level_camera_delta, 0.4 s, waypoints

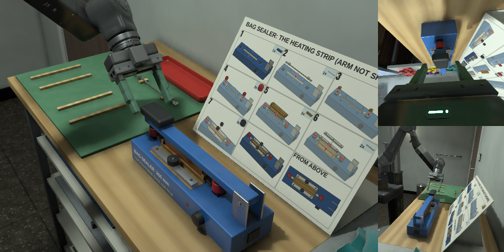R -77 432 738, 41 71 -57, 81 0 58, 70. Base. Camera 571, 0 55 83, 100 -1 0

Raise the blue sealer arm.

R513527480500500500500 B500500500
